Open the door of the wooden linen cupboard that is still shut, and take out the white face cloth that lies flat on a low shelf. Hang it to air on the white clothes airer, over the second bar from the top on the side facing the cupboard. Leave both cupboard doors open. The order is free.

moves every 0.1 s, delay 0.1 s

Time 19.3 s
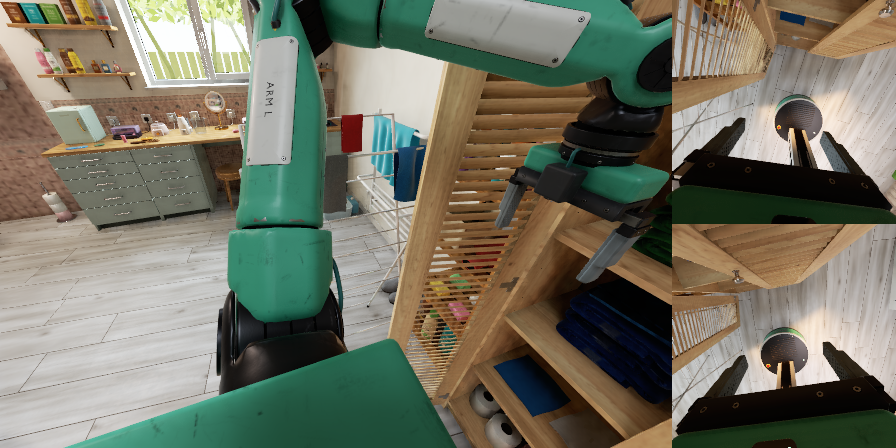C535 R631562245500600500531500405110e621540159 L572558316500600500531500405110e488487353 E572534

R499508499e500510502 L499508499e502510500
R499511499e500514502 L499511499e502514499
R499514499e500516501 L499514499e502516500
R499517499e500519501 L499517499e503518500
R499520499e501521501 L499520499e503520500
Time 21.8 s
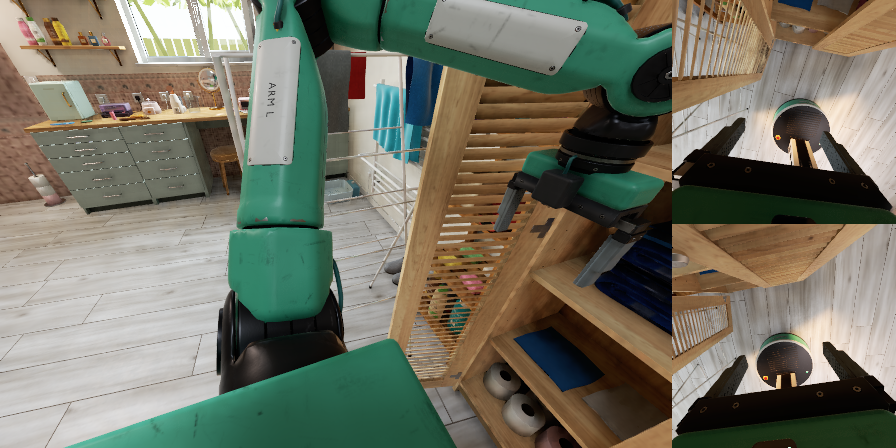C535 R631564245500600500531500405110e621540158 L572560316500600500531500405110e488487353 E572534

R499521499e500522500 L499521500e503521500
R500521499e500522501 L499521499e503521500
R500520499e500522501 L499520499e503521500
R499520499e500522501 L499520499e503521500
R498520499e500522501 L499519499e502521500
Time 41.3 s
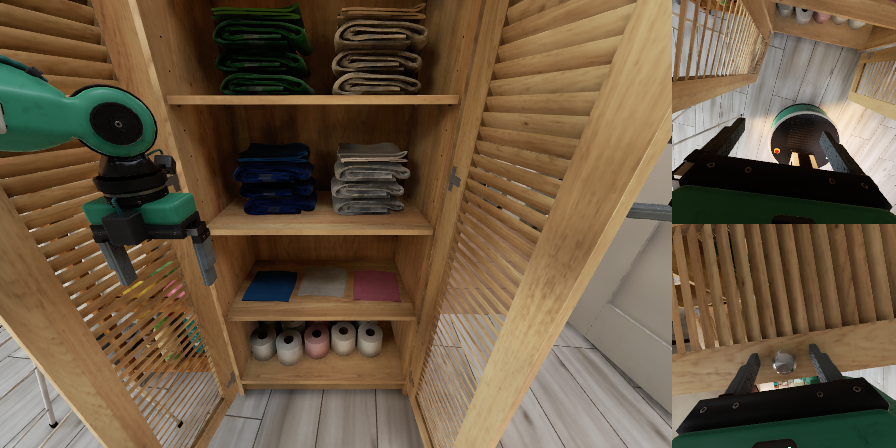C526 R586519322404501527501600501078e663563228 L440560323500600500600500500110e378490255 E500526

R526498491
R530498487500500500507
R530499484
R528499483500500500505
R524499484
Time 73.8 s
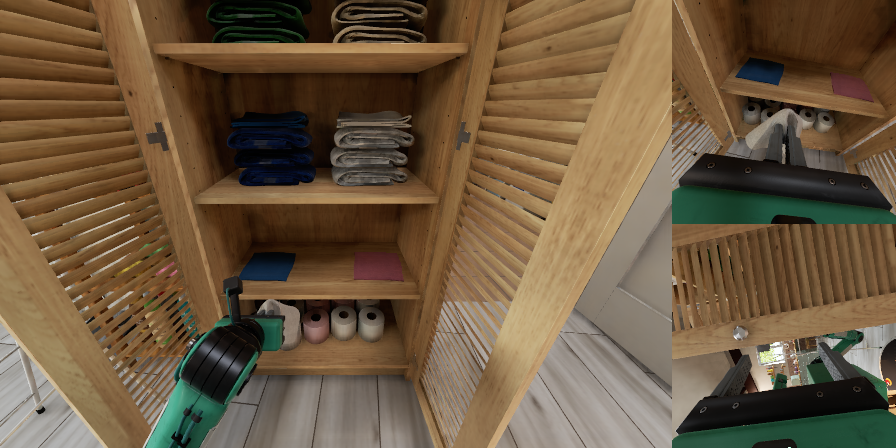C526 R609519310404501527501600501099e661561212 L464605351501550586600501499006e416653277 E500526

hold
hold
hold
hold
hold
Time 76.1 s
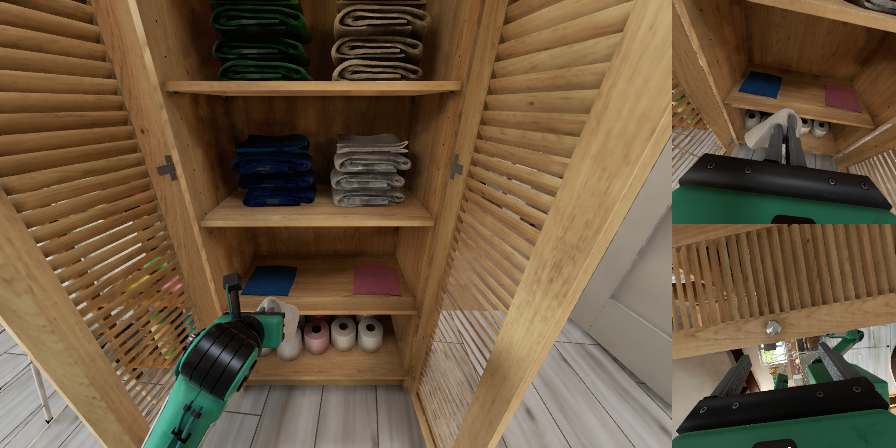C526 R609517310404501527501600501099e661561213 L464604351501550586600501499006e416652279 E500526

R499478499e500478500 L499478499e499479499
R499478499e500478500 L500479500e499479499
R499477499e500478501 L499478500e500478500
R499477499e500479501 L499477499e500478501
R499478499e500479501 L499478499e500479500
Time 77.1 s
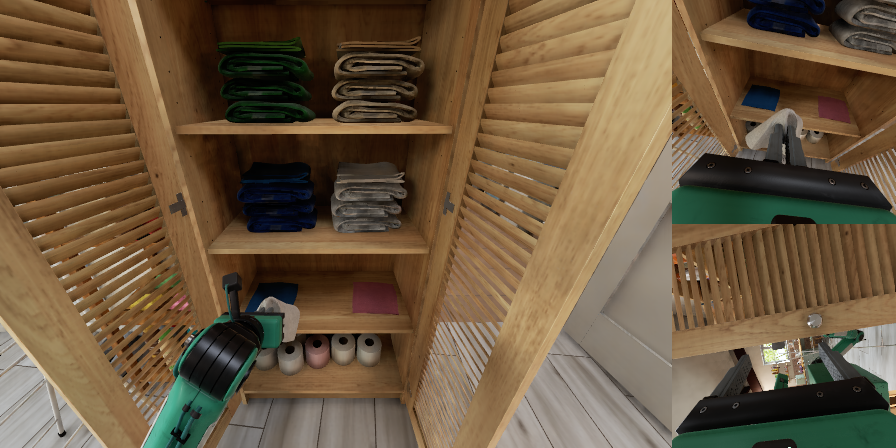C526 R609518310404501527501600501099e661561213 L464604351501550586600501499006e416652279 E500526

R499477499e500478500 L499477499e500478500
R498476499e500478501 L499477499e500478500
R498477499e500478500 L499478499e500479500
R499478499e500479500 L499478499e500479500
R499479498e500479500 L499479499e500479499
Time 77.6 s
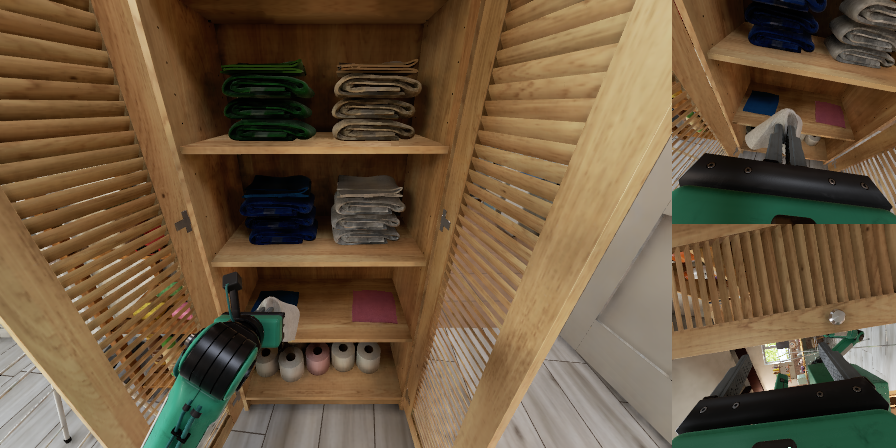C526 R609518310404501527501600501099e661561213 L464603351501550586600501499006e416652279 E500526

R499477498e500479501 L499478499e500478500
R499478499e500479501 L499478499e500479500
R499477499e500479501 L500477499e501478501
R499476499e500478501 L500477499e501478501
R499477499e500478501 L499478499e500478500
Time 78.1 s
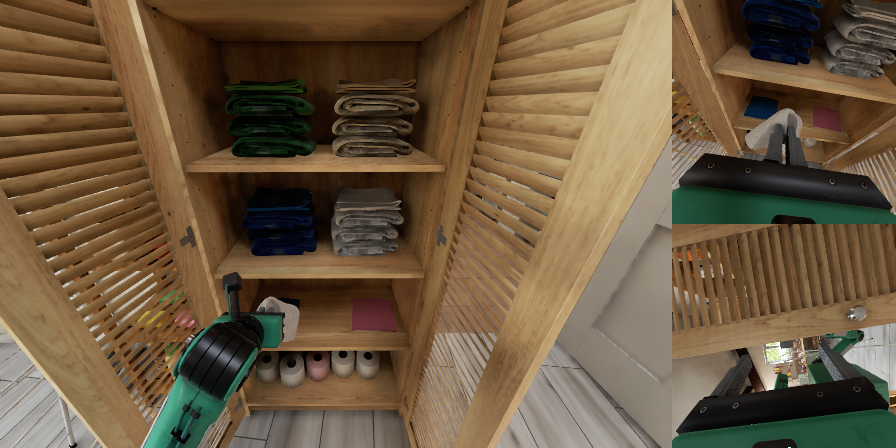C526 R609517310404501527501600501099e661561213 L464603351501550586600501499006e416652279 E500526

R499478499e500479501 L499478500e500479500
R498478499e500479500 L499478500e500479500
R498478499e500478500 L499478499e500479500
R499478498e500479500 L499479499e500479499
R499477498e500479501 L499478499e500479500
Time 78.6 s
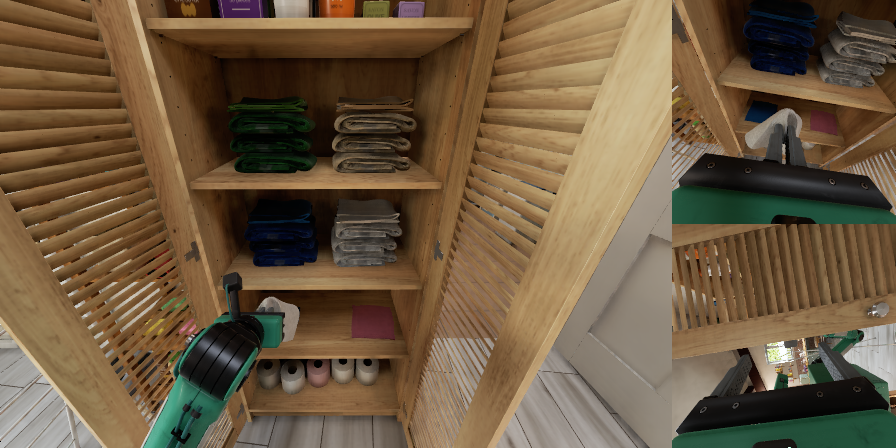C526 R608518310404501527501600501099e661562213 L464604351501550586600501499006e416653279 E500526

R499477499e500479501 L499477499e500479500
R499477499e500478501 L499477499e500478501
R499478499e500478500 L499478499e500479500
R499478499e500479501 L499478499e500479500
R498477499e500479501 L499478499e500479500
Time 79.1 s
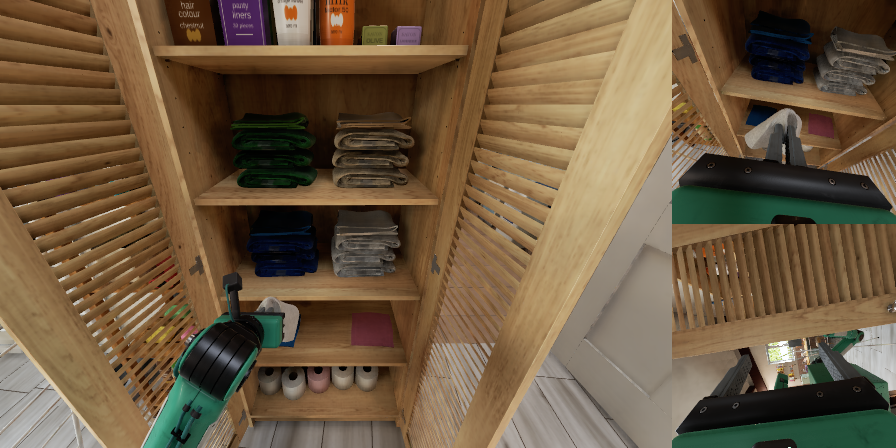C526 R609518310404501527501600501099e661561213 L464604351501550586600501499006e416652279 E500526

R498478499e500479500 L499479499e500479499
R499481498e500479499 L499481499e499480497
R499484498e499479497 L499484499e498481495
R499488498e500484498 L499488499e498486496
R499491499e500491500 L499492499e500492499
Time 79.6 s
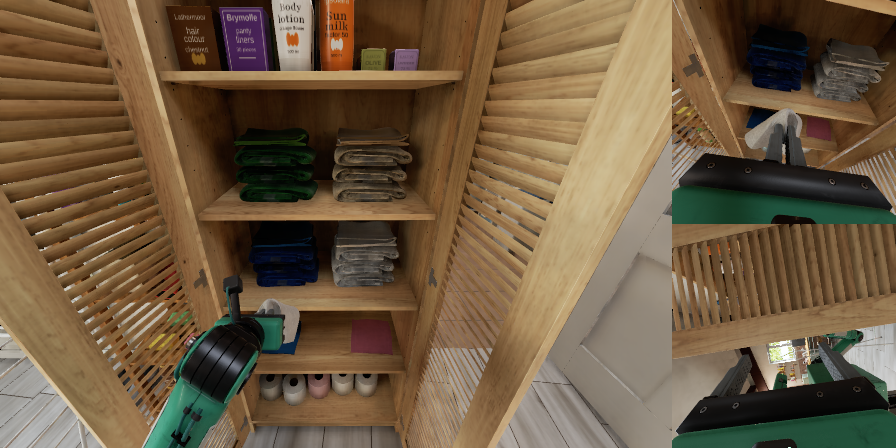C526 R609520310404501527501600501099e661561212 L464606351501550586600501499006e415653278 E500526

R499494499e500496502 L499495499e501496501
Le501498501
hold
hold
E501500
E512500
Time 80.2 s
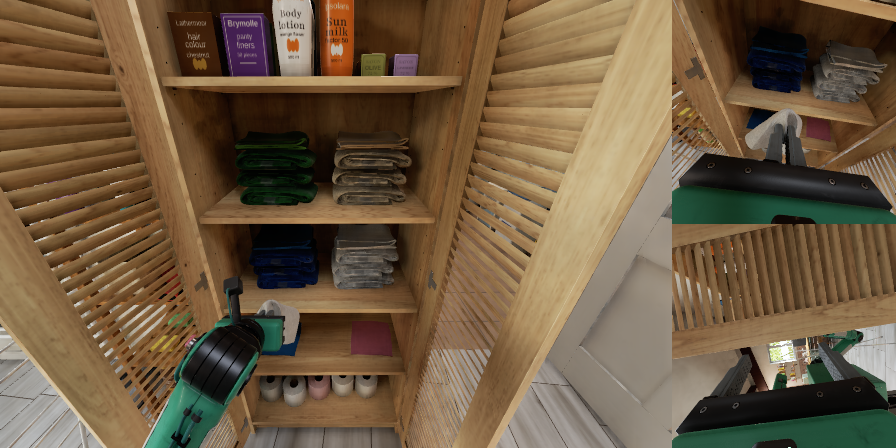C526 R609519310404501527501600501099e661561212 L464606351501550586600501499006e415653277 E500526

E536501
E568503
E601504
E628505
E646506
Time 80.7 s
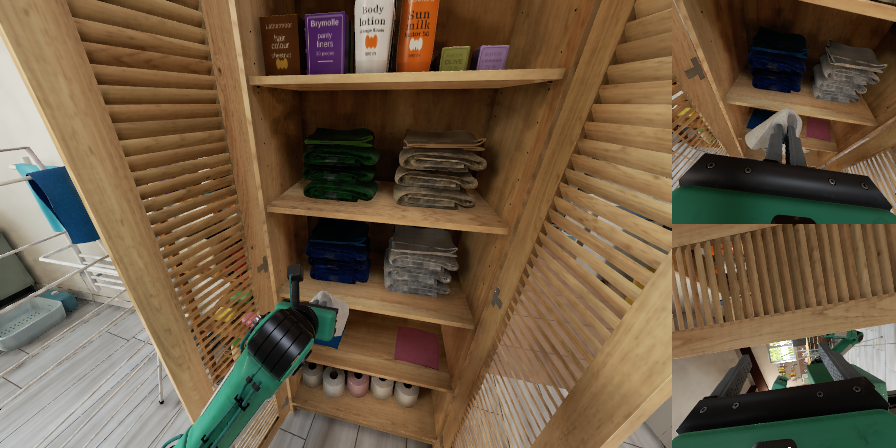C527 R631519265420501560501600500099e645561155 L511605356532550580593501463006e439653305 E521527

E653506
L499499500500499499500 E649506
E633505
E606504
E572503
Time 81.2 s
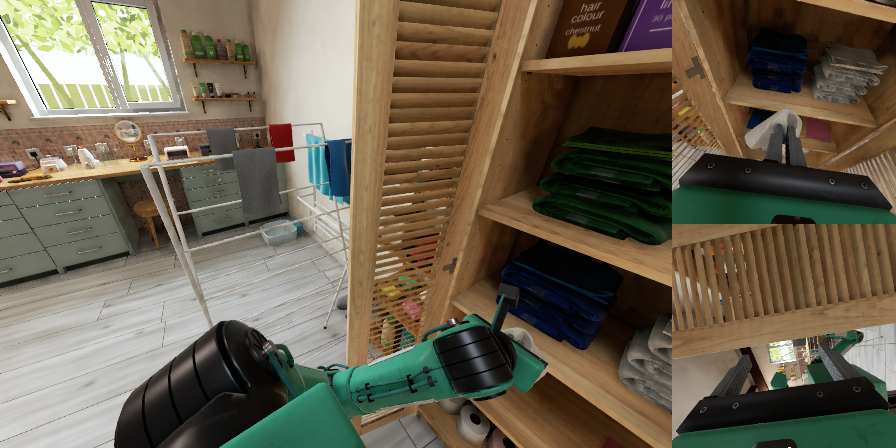C528 R622519167482501598501600499099e557560077 L596605315578550538544500410006e508652326 E564528

hold
hold
hold
hold
hold
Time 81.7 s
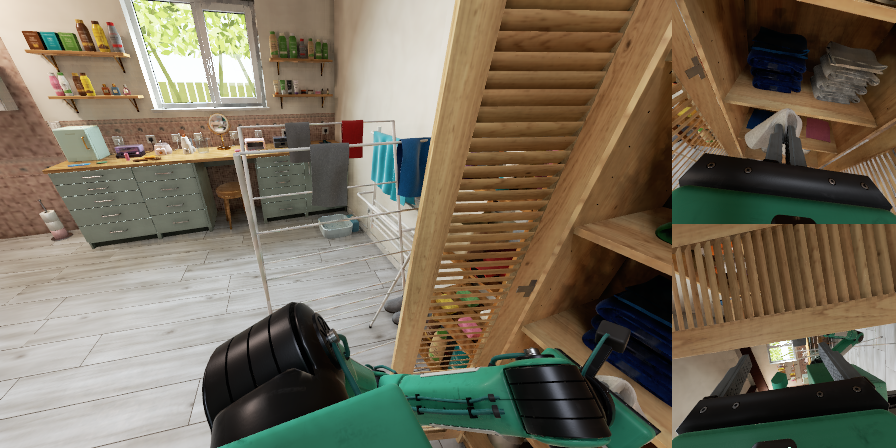C529 R613518151495501600501600499099e537560071 L607604301582550527531500405006e522652324 E572529

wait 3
R498497501
R498495501e501497500 Le497497502
R498493501e501494500
R498492501e501492500
R498490501e501491500
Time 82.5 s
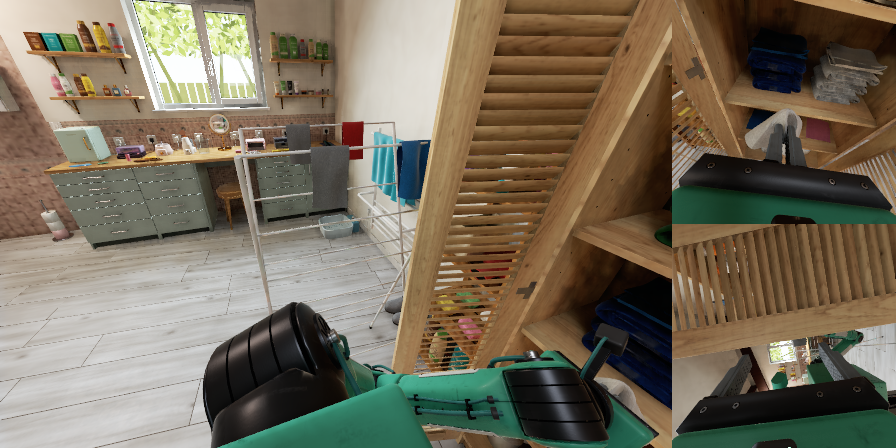C529 R613519151495501600501600499099e537560071 L607607301582550527531500405006e519653325 E572529

R499489501e500489500
R499487501e501487500 Le489494500
R498485501e501486500 Le486492501
R498483501e501485500 L498500500e484489501
R498482501e501483500 Le483488501
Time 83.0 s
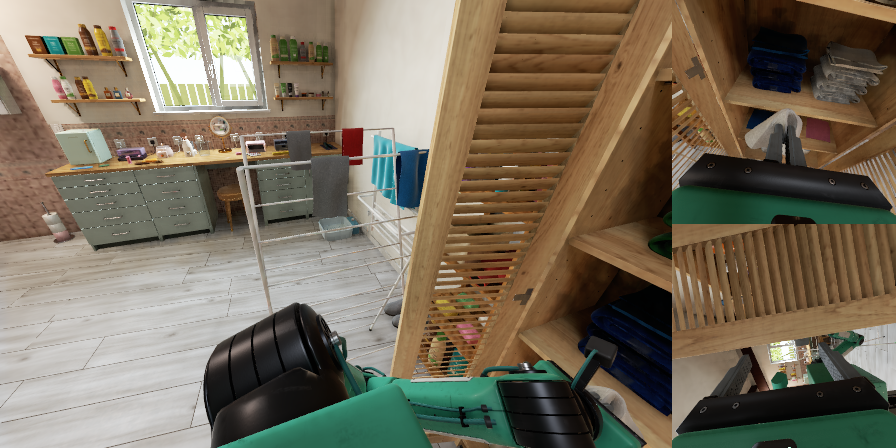C529 R613518151495501600501600499099e537561071 L607613301582550527531500405006e514655325 E572529

R498481501e501482500 Le482487501
R498479501e501480500 Le481485501
R498478501e501479500 L499500501e481484501
R498478501e501479500 Le481483500
R499477500e501479500 Le481482500
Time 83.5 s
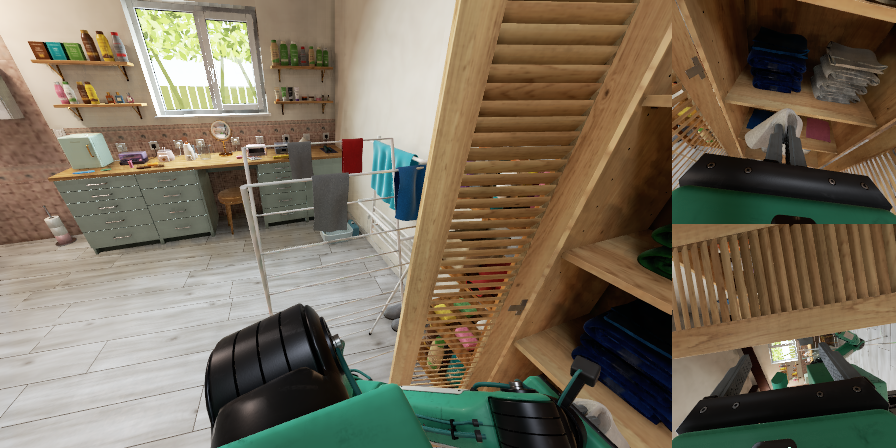C529 R613518151495501600501600499099e537560071 L607624301582550527531500405006e503657326 E572529

R499476500e501478500 Le482481501
R498476501e502478500 Le483481501
R498476501e502479500 Le484481500
R498475501e502479500 Le484481499
R498475501e502479500 Le485480499
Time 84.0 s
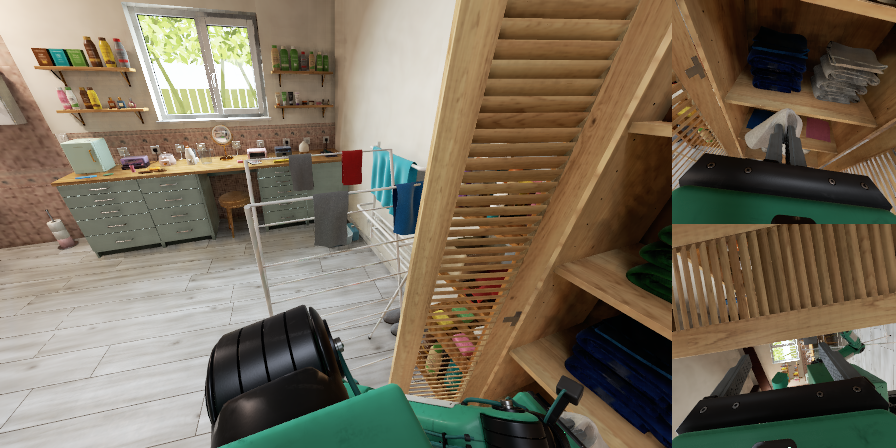C529 R613517151495501600501600499099e537561071 L607634301582550527531500405006e495659326 E572529

R498475501e502478500 Le486479500
R498476501e502478500 Le486479500
R498476501e501478500 Le487479499
R498477501e501478500 Le488479498
R499478501e501478500 Le489479498
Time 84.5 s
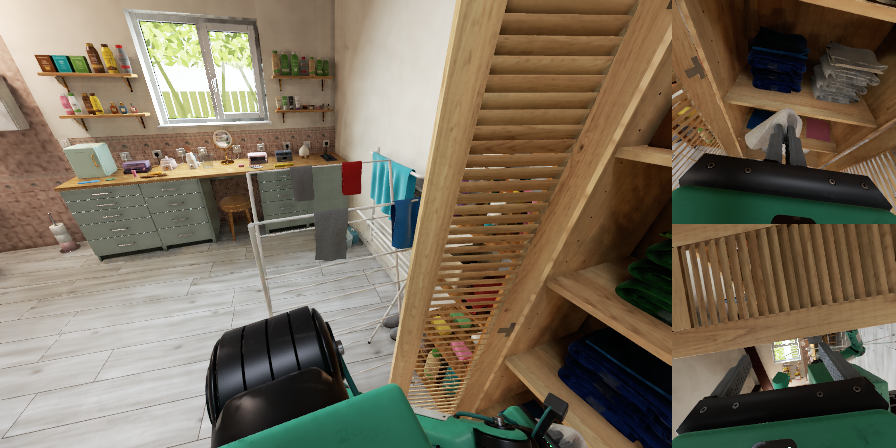C529 R613517151495501600501600499099e538560071 L607647301582550527531500405006e486659325 E572529

R499479501e500478500 Le489479498
R498479501e499478500 Le490479498
R498480501e498478500 Le491479498
R498482501e498478500 Le492479498
R498484501e499481500 L498498501e493482498
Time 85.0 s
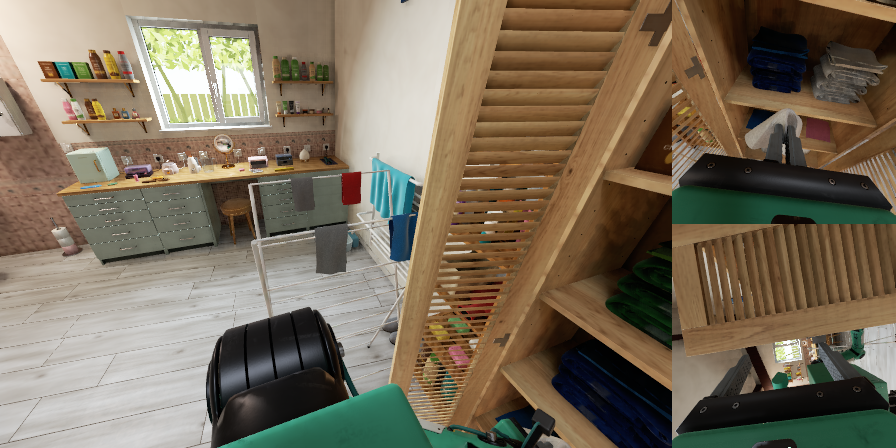C529 R613518151495501600501600499099e537560071 L607659301582550527531500405006e481659324 E572529

R498485501e500485500 Le495485498
R498486501e501488500 Le496488499
R498487501e501489500 Le497490499
R498489501e501491500 Le498491499
R498491501e501493500
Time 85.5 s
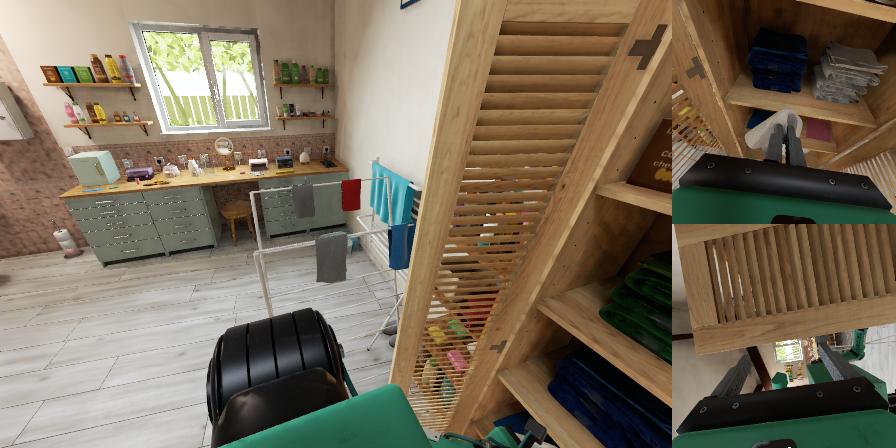C529 R613518151495501600501600499099e537560071 L607665301582550527531500405006e479659324 E572529

R498493501e501495500
R498495501e501497500
Re501498500
hold
hold
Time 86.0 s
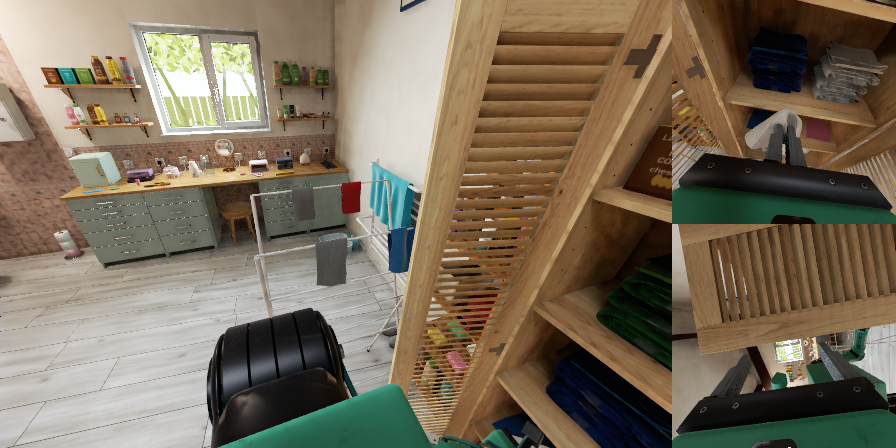C529 R613519151495501600501600499099e537561071 L607668301582550527531500405006e478659324 E572529

hold
hold
hold
hold
hold
hold
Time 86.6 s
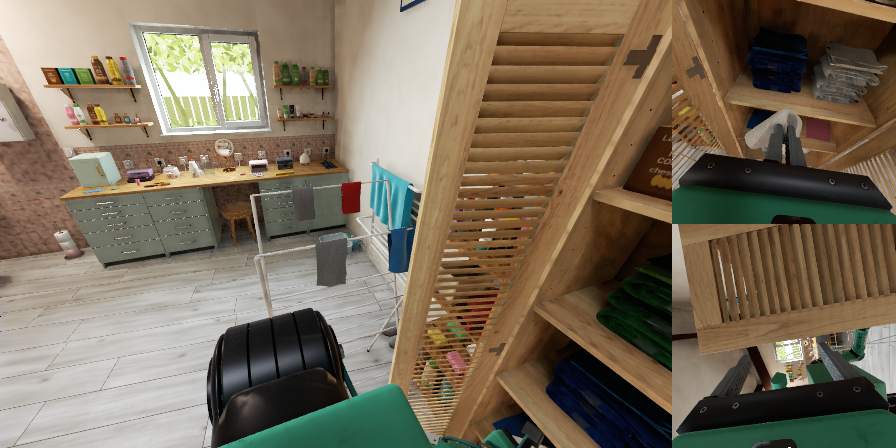C529 R613519151495501600501600499099e537561071 L607667301582550527531500405006e478659324 E572529

L494498503500499499500
L488498505501497499500
L480497507501495498500
L474496509500493498500
L467495513501491497500
L461495516502490496500
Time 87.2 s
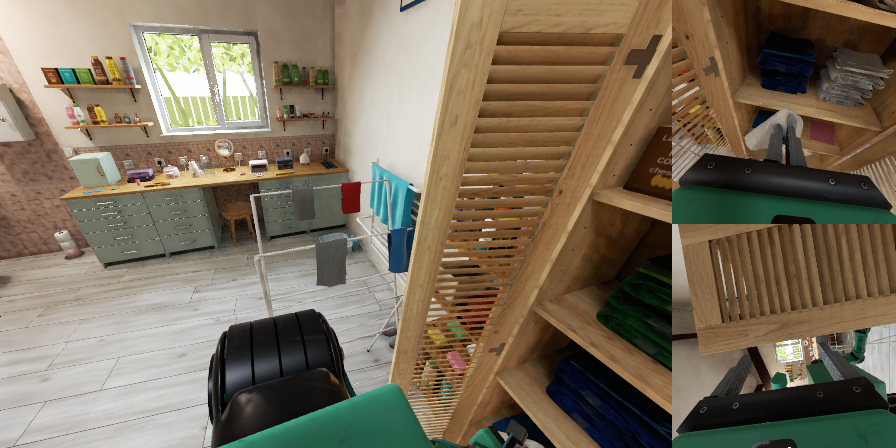C529 R613519151495501600501600499099e537561071 L598666305581548534539500408006e467659321 E572529

L459494518502489496500e462496491
L460493518502488496500e465495491
L461494518502488497500
L461494518502488497500
L460494519502487497500
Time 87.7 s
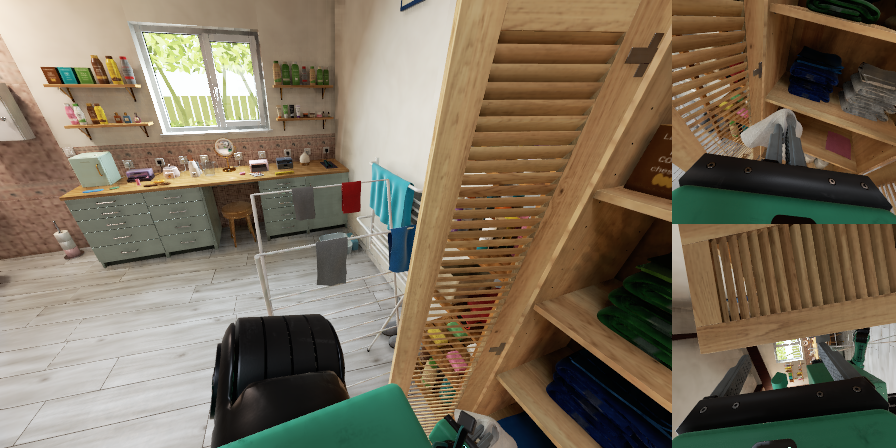C529 R613518151495501600501600499099e537561071 L577663314575542551556500417006e448654316 E572529

L460494519503487497500
L460493519503487497500e470488488
L460493519503486498500e472487489
L460493520503486498500e474487487
L460493520503485497500e475487485
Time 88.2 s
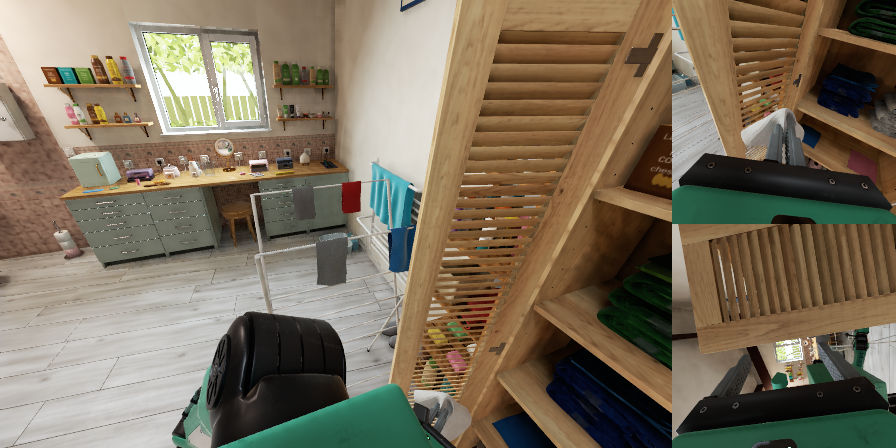C529 R613518151495501600501600499099e538561071 L559660323565536567572500431006e434649311 E572529

L460493520503485497500
L461493520503485498500
L462493520504485498500
L463493520504485498500
L463493521505486498500e485488491
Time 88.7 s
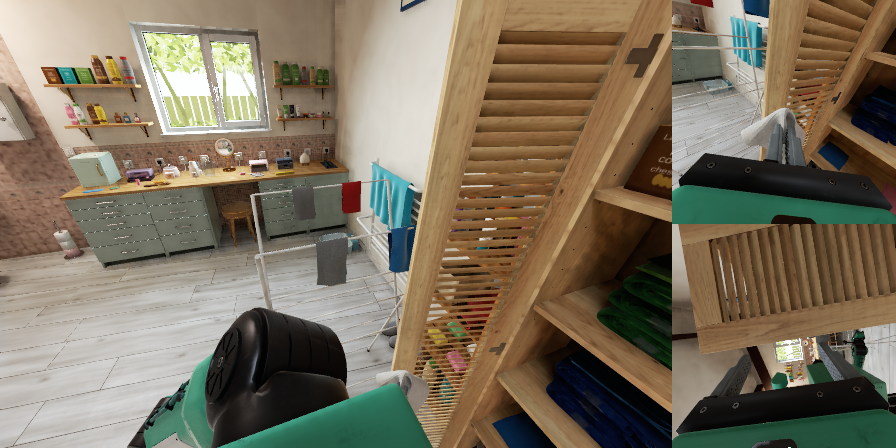C529 R613518151495501600501600499099e538561071 L539656333546529584588500452006e422641304 E572529

L464493522505486498500e486489493
L466493523505486498500e490492492
L468493524505485498500e493494491
L470493526506485498500e496496492
L472493527506486499500e498499494
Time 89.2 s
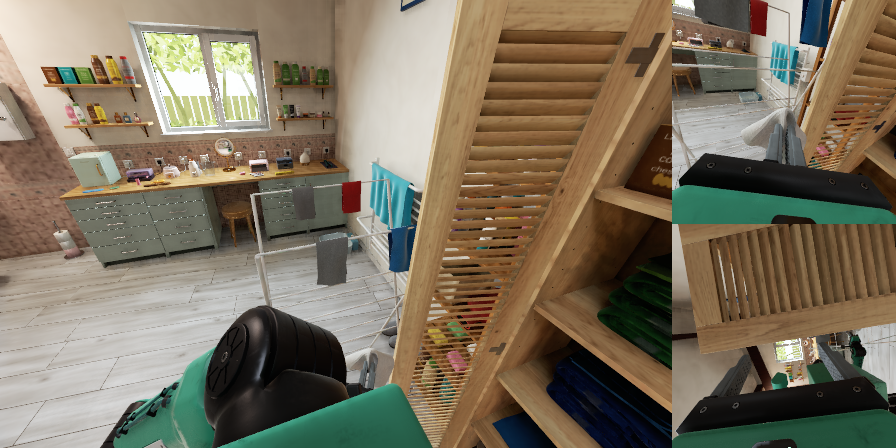C529 R613518151495501600501600499099e538561071 L519652346521519596598500478006e415635299 E572529

L473492528506486499500e499501496
L473491529506486500500
L474491529506486500500
L475491529506486500500
L477491529506486500500e507507502
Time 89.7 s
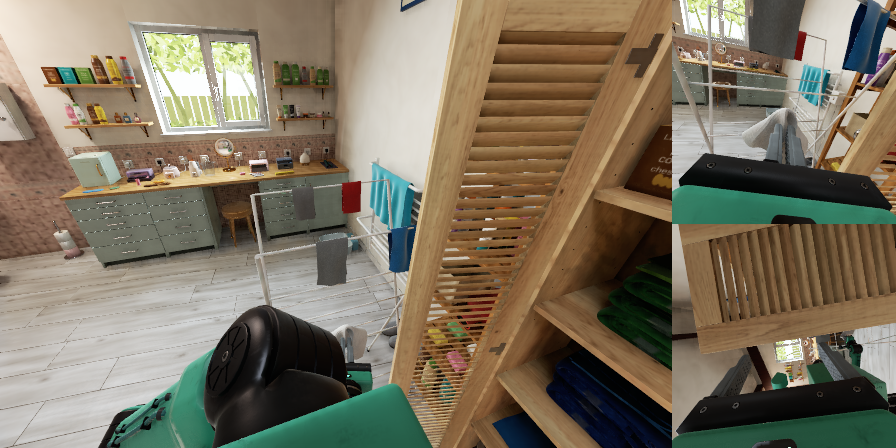C529 R613518151495501600501600499099e538561071 L505648361497508600600500503006e415636298 E572529

L478491529506486501500e508507506
L481492526505488501500e508507506
L485493522504490501500
L490495516503493500500
L493496511503495500500
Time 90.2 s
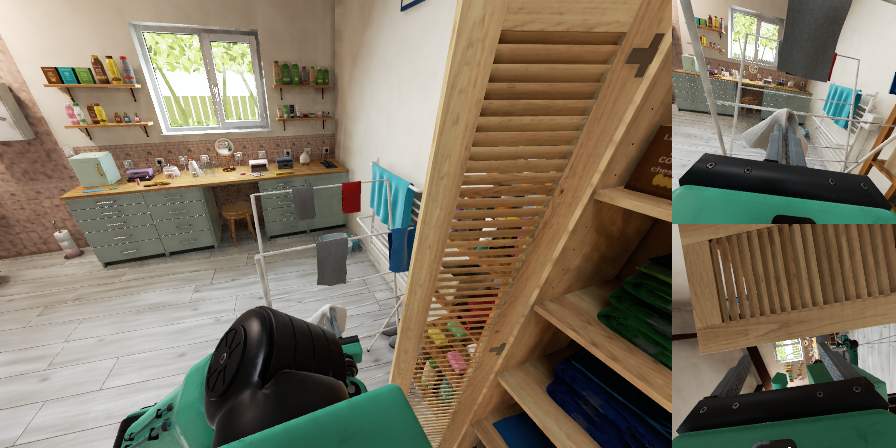C529 R614518151495501600501600499099e538561071 L496643374476498597597500524006e419639300 E572529

L496498506
hold
L499500501
hold
hold
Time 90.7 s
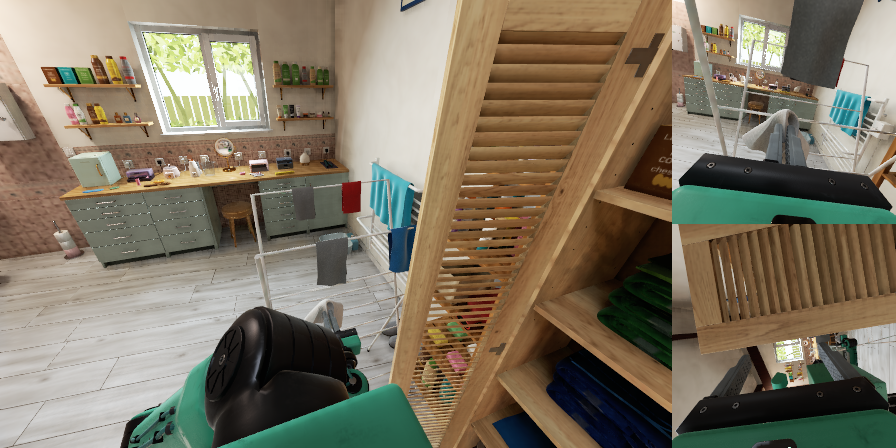C529 R614518151495501600501600499099e538561071 L495643376473496596596499527006e420640300 E572529

L499500501
hold
hold
L497500503500499500500
L495500506501499501500
L493500508
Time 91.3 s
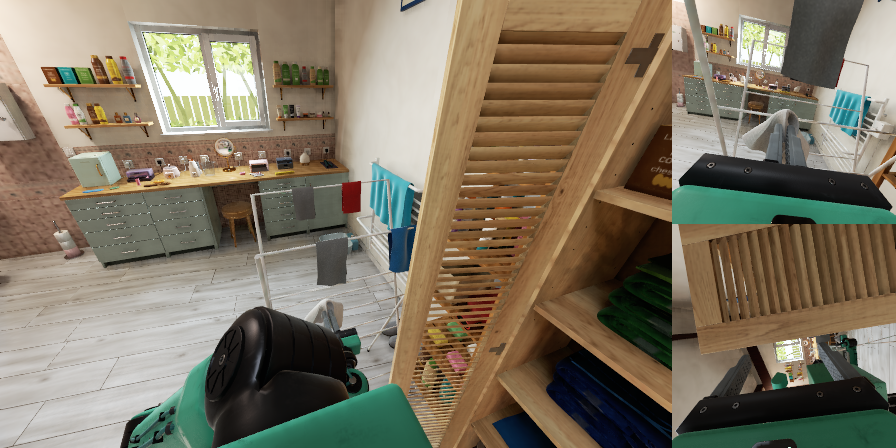C529 R614518151495501600501600499099e538561071 L495643376473496596596500527006e420640300 E572529

L491499511502499501500
L489499513502499500500
L487499515503499501500e494493508
L486499516503498501500e494493509
L487499517503498501500
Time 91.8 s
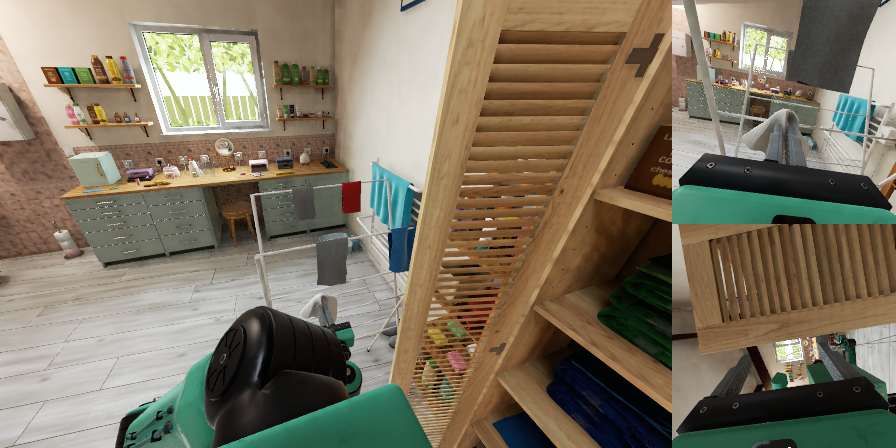C529 R614518151495501600501600499099e538561071 L489642383471491595596500529006e417637304 E572529

L488499517
L488499518502499501500
L489498518
L490498518502499500500e497494509
L491499518e497494510
